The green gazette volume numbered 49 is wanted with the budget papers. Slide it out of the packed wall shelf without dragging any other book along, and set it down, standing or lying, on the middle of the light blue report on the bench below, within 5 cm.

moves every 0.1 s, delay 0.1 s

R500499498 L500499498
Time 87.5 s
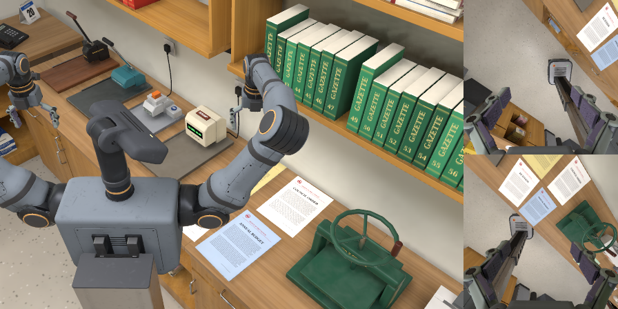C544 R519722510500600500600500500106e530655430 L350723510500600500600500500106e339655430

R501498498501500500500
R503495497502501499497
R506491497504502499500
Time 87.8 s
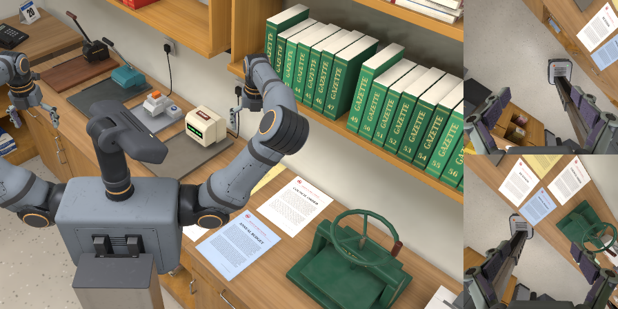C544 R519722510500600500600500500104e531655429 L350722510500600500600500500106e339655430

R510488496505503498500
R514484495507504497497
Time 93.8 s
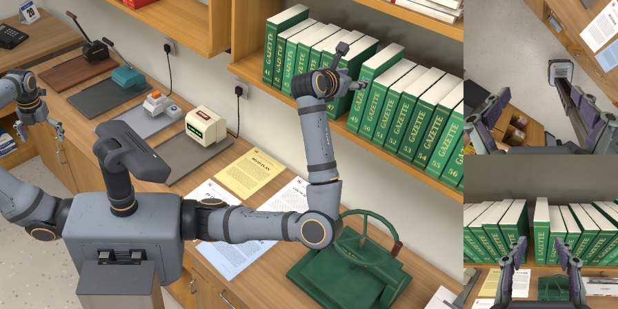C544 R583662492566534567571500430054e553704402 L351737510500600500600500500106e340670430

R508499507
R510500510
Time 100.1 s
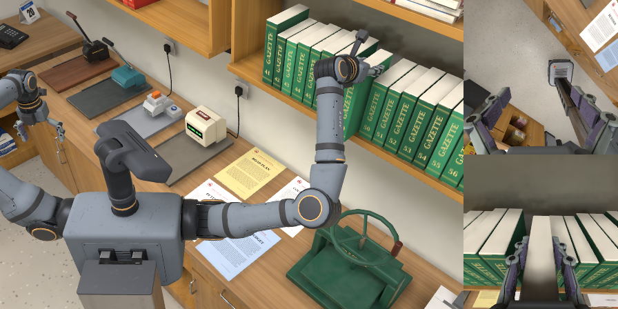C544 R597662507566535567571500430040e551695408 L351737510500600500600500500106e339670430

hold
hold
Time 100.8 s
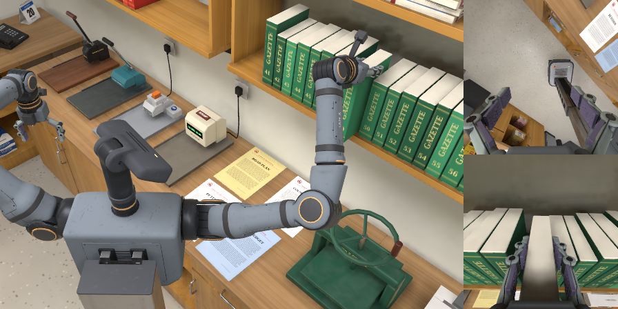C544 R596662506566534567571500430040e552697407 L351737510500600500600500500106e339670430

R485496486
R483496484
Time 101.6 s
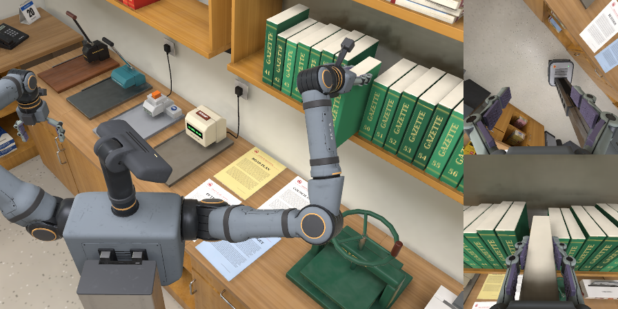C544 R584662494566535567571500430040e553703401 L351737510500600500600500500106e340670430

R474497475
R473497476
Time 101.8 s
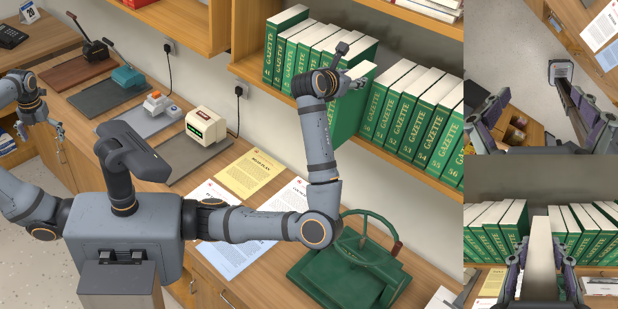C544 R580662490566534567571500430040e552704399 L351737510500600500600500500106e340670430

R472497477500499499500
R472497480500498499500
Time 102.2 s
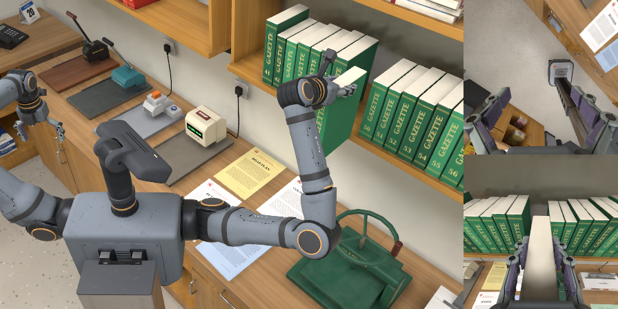C544 R572662483565535568572500431040e549704393 L351737510500600500600500500106e340670430

R470498493501492499500
R470499497500490499500
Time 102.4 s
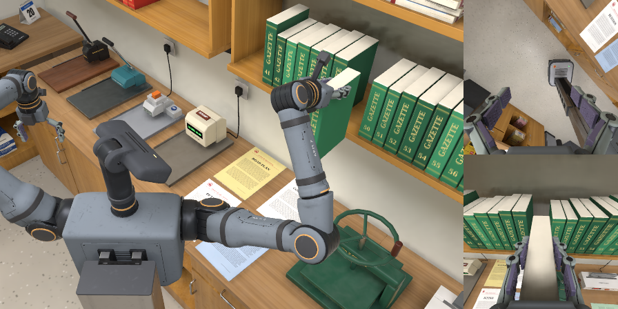C544 R567662481562534570575500434040e548704391 L351737510500600500600500500106e340670430

R472499500500489499500
R473499502500488500500
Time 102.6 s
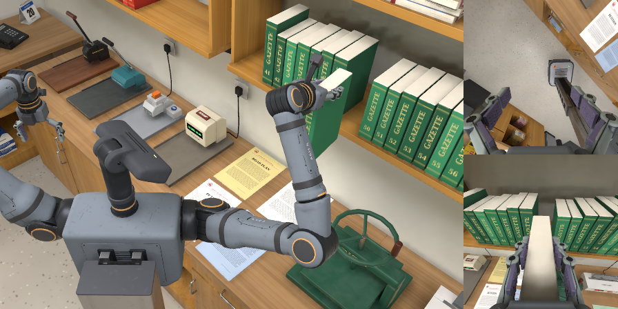C544 R562662481558534574579500438040e547705389 L351737510500600500600500500106e340670430

R474499504501489500500
R475500505501489500500
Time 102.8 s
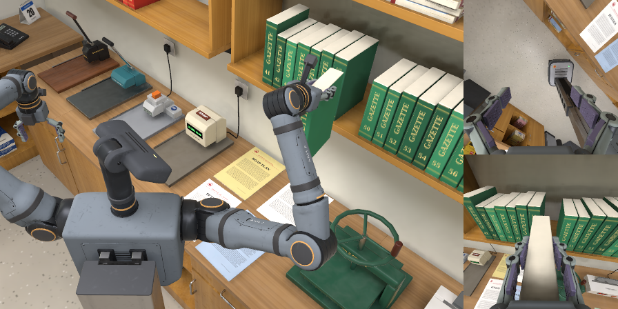C544 R558663482552535578583500444040e547705388 L351737510500600500600500500106e340670430

R475501506501489499500
R475501506500488499500
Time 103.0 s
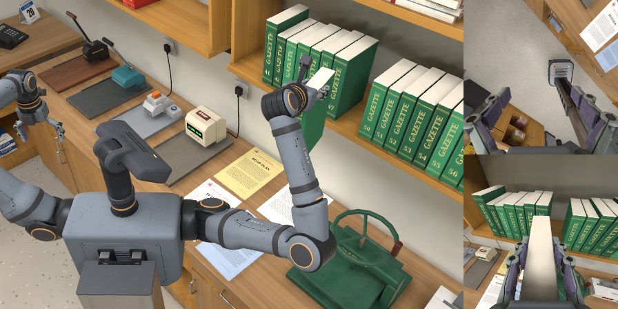C544 R554663483547534581586501449040e547706388 L351737510500600500600500500106e340670430

R476501507500488499500
R476500507500488499500
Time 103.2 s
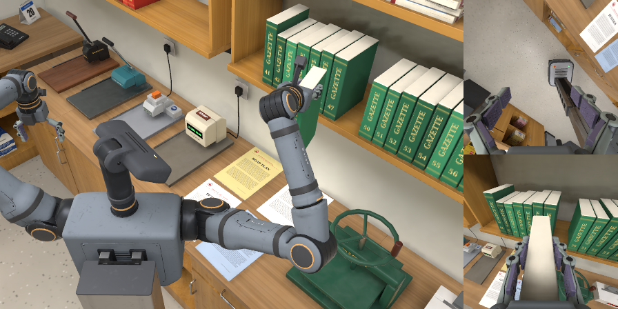C544 R550664485541534584590500456040e547706388 L351737510500600500600500500106e340670430

R476500508501488500500
R477500508501488500500
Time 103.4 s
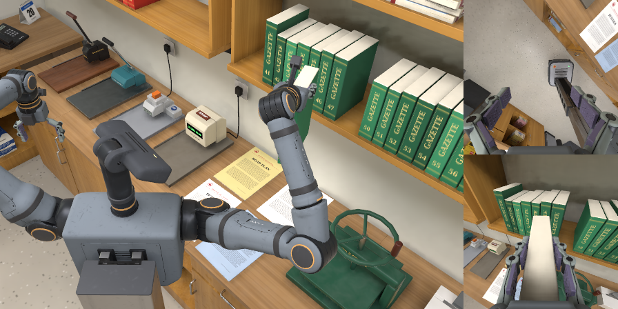C544 R546665486535534587593500462040e547707389 L351737510500600500600500500106e340670430

R477501509501488500500
R477501509500488499500
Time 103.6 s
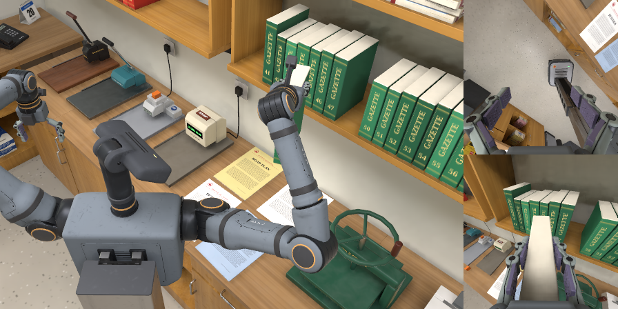C544 R542665488529534589595501469040e549707390 L351737510500600500600500500106e340670430

R478501509500489499500
R478501509500489500500
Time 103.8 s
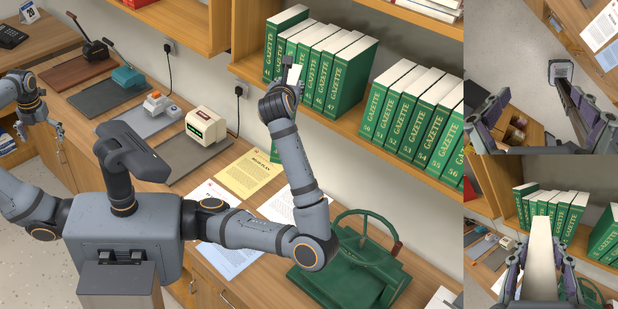C544 R538666490522534591597500476040e549707390 L351737510500600500600500500106e340670430

R478501509501489500500
R478501510501489500500
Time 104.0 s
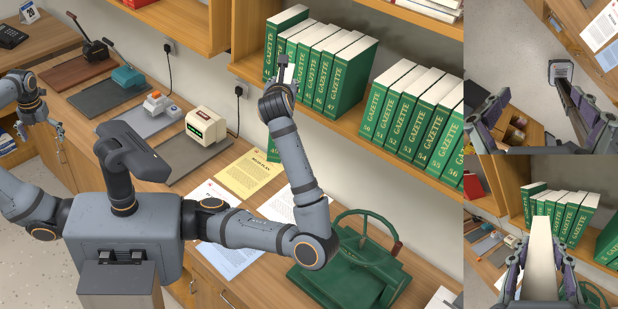C544 R535667492516535592598500483040e550708392 L351737510500600500600500500106e340670430

R478501510501489499500
R479501511500489499500
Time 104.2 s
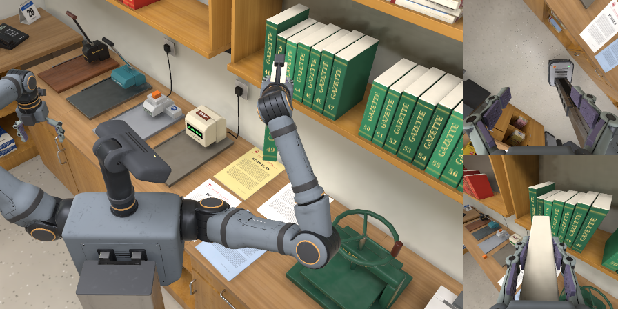C544 R531667494510534594599500489040e551708393 L351737510500600500600500500106e340670430

R479501510500488500500
R479501510500489500500
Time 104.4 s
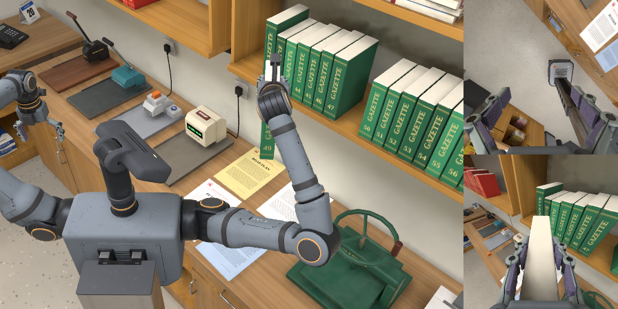C544 R528668497504534594600500496040e551707394 L351737510500600500600500500106e340670430

R479501510501489500500
R479501511501490500500
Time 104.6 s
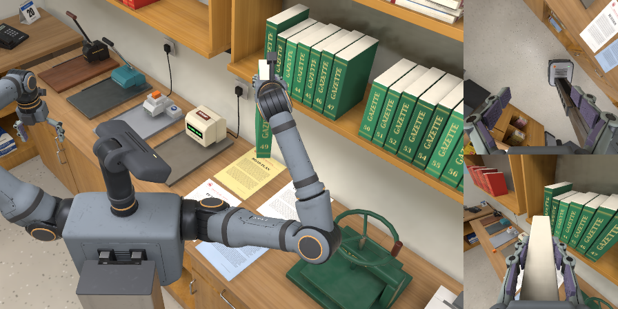C544 R524669499497534594600500503040e552707395 L351737510500600500600500500106e340670430

R479501511501490500500
R481501510500490500500
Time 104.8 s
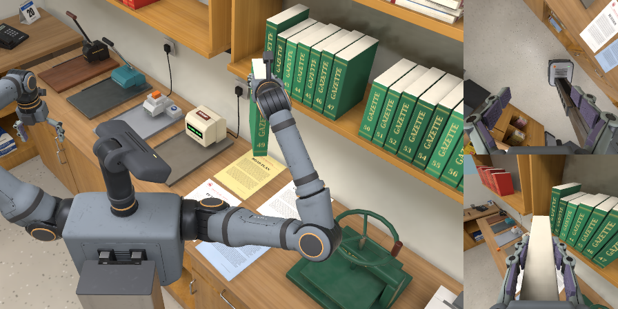C544 R521669502491534594600500509040e552706397 L351737510500600500600500500106e340670430

R483500509500491499500
R485499507500492499500
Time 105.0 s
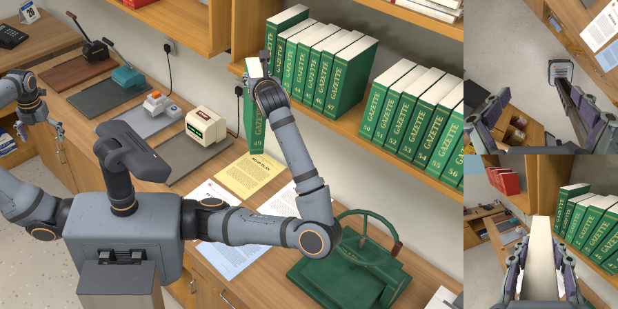C544 R517670504485534593599500515040e552705397 L351737510500600500600500500106e340670430

R487499506501494500500
R489499504501495500500
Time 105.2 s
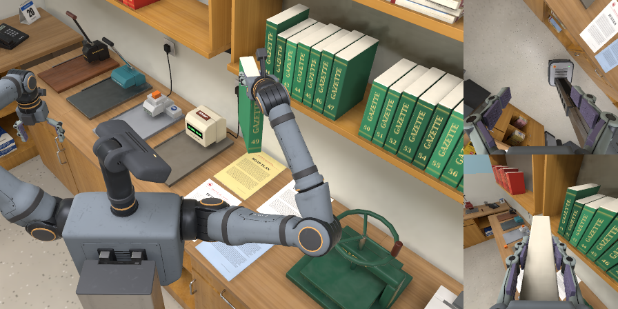C544 R515670506481534592598500520040e551703397 L351737510500600500600500500106e340670430

R492499503500496500500
R494499502500497500500
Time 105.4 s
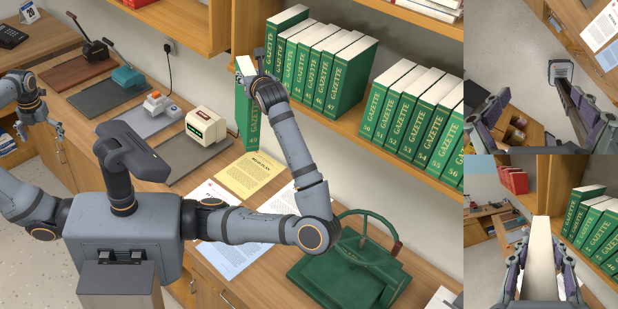C544 R513671507478534592597500523040e551703398 L351737510500600500600500500106e340670430

R496498500500498500500
R496498499501498500500
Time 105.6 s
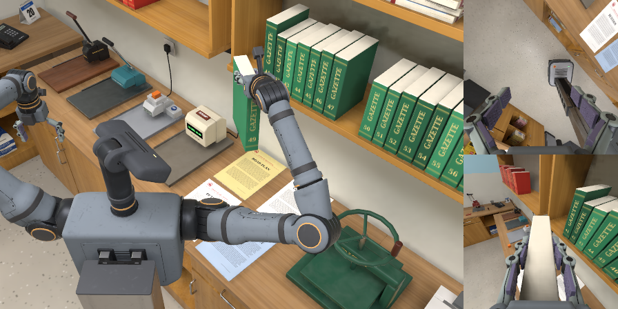C544 R512671508477535591597500525040e551702398 L351737510500600500600500500106e340670430

hold
hold
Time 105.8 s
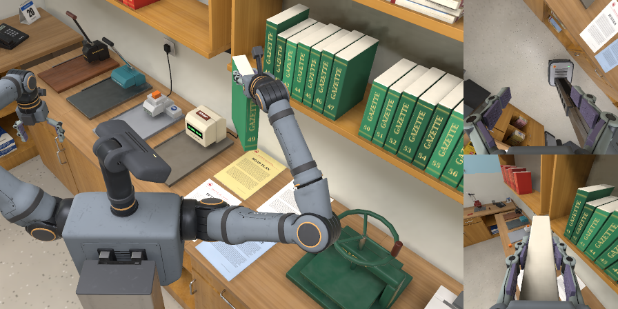C544 R512671508476534591597500526040e551702398 L351737510500600500600500500106e340670430

hold
hold
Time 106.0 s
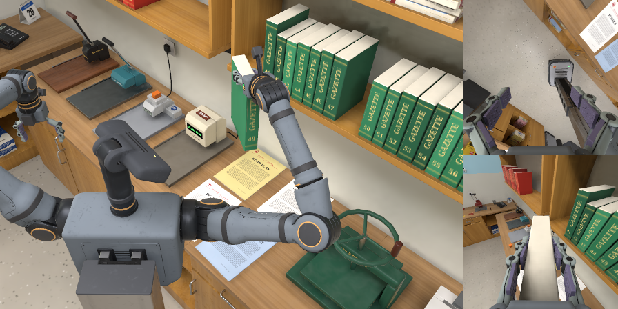C544 R512671508475534591597500526040e551702398 L351737510500600500600500500106e340670430

hold
R500497497
R501498497
hold
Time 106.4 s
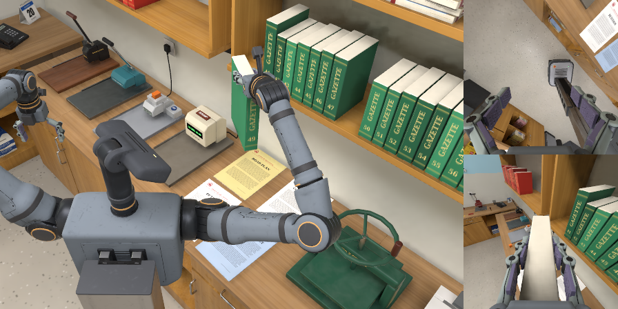C544 R512671508475534591597500526040e551703399 L351737510500600500600500500106e340670430

hold
hold
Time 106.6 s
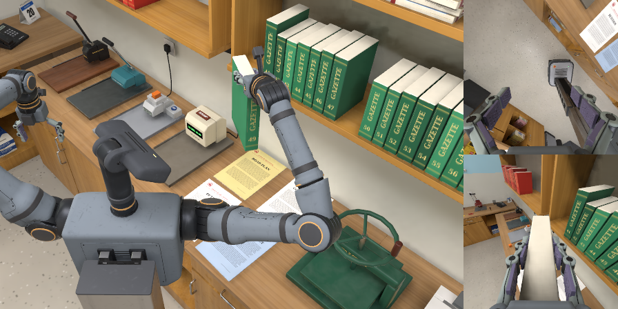C544 R512671508476534591597500526040e552703399 L351737510500600500600500500106e340670430

hold
hold
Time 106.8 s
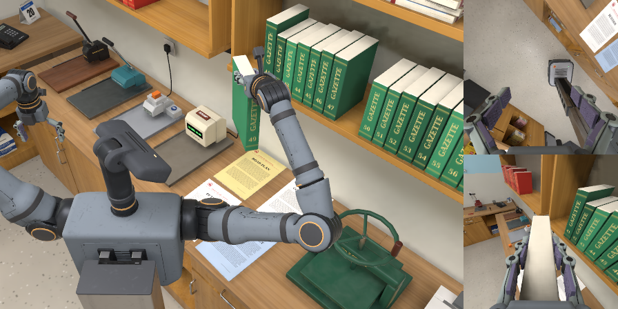C544 R512671508475534591597500526040e552703399 L351737510500600500600500500106e340670430

L498500498
R498500497e499502500 L499502498
R499503497e497503498 L499506498e500506501
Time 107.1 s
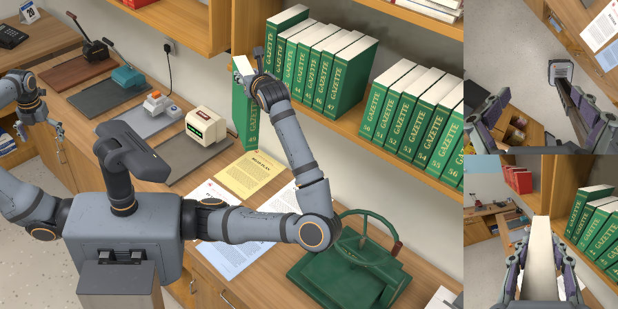C544 R512671508476534591597500526040e552703399 L351738510500600500600500500106e340670430

R499508497e497507498 L499510498e501511500
R499511497e497511498 L499513498e500515500
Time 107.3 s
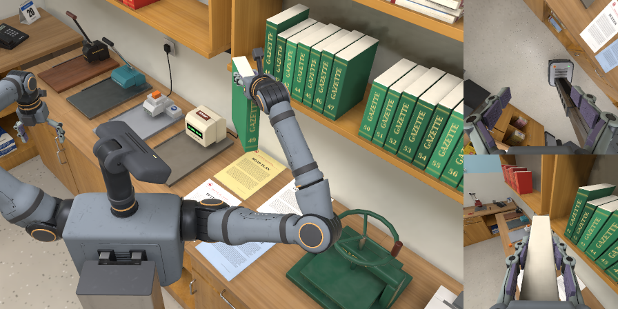C544 R512674508475534591597500526040e552705399 L351740510500600500600500500106e340672430

R499516497e499516499 L498517498e501518500
R499519497e499520499 L498521498e501522501
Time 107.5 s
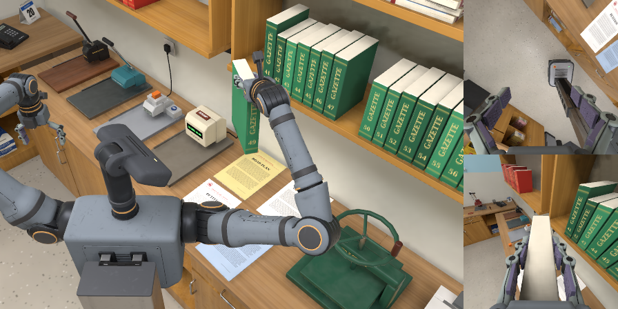C544 R512676508476534591597500526040e551708399 L351742510500600500600500500106e340675430

R499523497e500525500 L499525498e500525501
R499526498e503530503 L499528498e499527501
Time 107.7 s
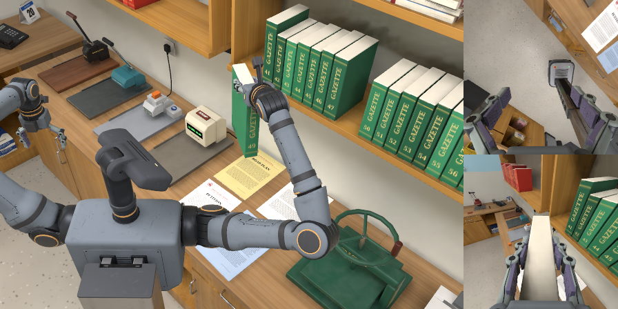C544 R512680508475534591597500526040e551712399 L351747510500600500600500500106e340679430

R499530498e508536508 L499531498e498528502
R499530497e508537509 L499532498e497528502
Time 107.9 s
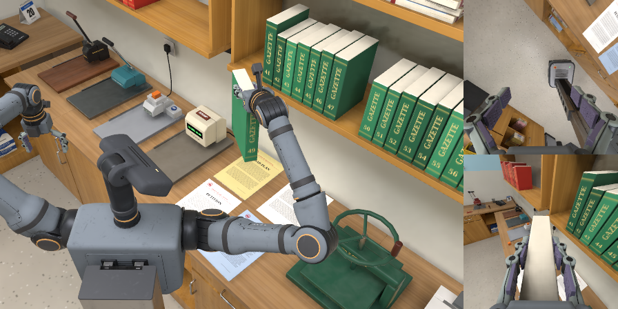C544 R512686508476534591597500526040e553718400 L351752510500600500600500500106e339684430

R499527497e504531504 L499529498e499527501
R499525497e501527501 L499527498e500526501
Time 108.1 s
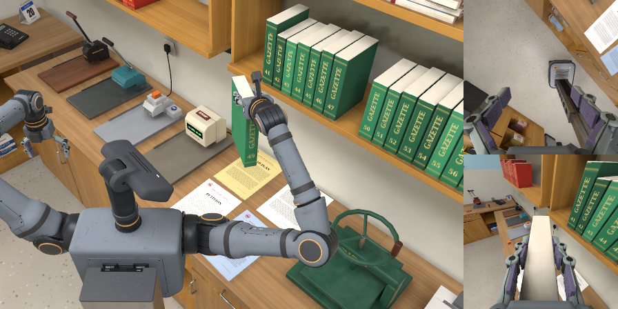C544 R512692508476534591597500526040e554725402 L351758510500600500600500500106e339689430

R499524497e499525499 L498525498e501526501
R498524496e498524498 L498525498e501526501
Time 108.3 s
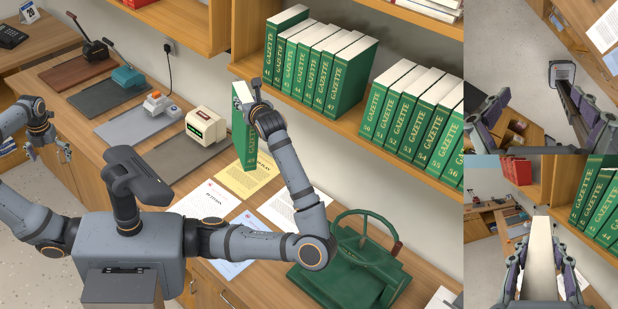C544 R512696508476534591597500526040e554730402 L351763510500600500600500500106e339694430

R499524497e498524498 L498526498e501526501
R499524497e498525498 L499526498e501526501
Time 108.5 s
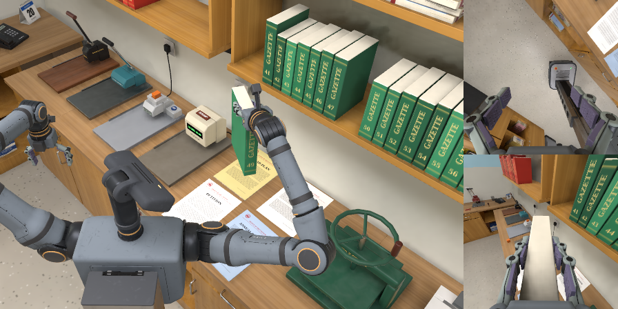C544 R512701508476534591597500526040e554734401 L351767510500600500600500500106e339699430

R499525498e500526500 L499527498e500527501
R499525497e501527501 L499527498e500527501
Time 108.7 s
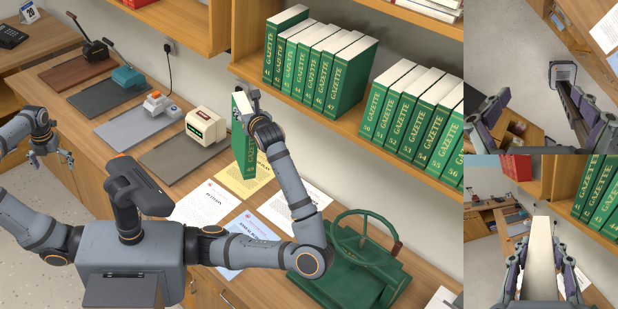C544 R512706508476534591597500526040e554739401 L351772510500600500600500500106e339703430

R499524497e499525499 L499526498e500526501
R499524497e500526500 L499526498e500526501
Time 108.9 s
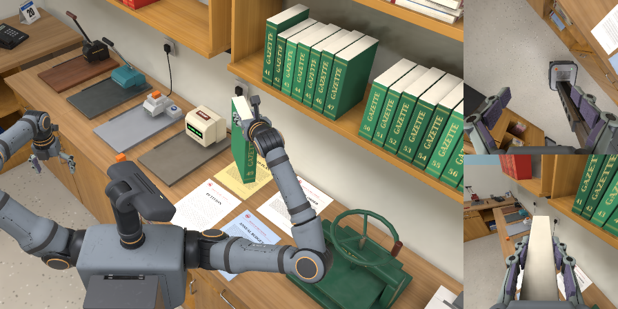C544 R512711508475534591597500526040e554744402 L351777510500600500600500500106e339708430

R499523497e499524499 L499525498e501525501
R499523497e499524499 L499525498e501525501
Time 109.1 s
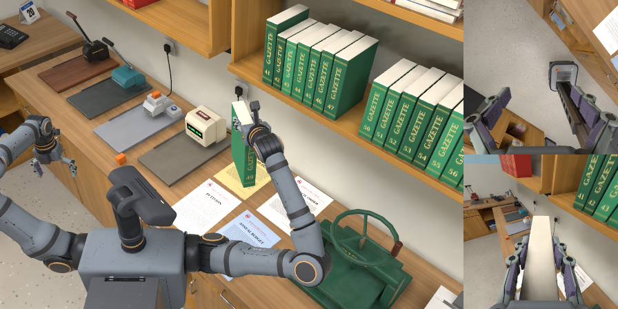C544 R512715508476534591597500526040e554749402 L351782510500600500600500500106e339713430

R499522497e497522497 L499524499e501525501
R499524497e499525499 L499525499e500526501
